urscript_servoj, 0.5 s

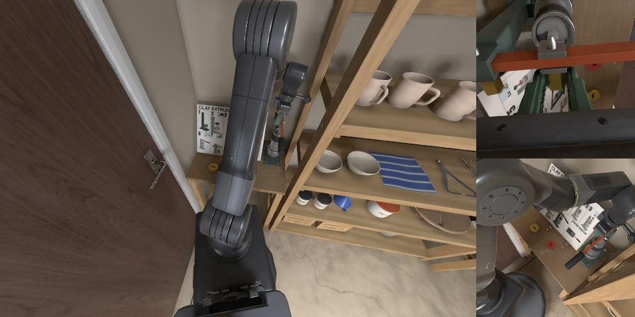R joints 29 38 72 8 71 -104, 515 -289 302, 4 14 -99, -95 31 0, 23. Torso joints 498. Camera -93 -12 794, 62 -9 -78, -14 -99 0
servoj([0.5035, 0.6683, 1.2630, 0.1480, 1.2414, -1.8098])
rq_move(202)
set_torso([0.498])

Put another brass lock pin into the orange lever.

servoj([0.4549, 0.6508, 1.2878, 0.1496, 1.2285, -1.7633])
rq_move(139)
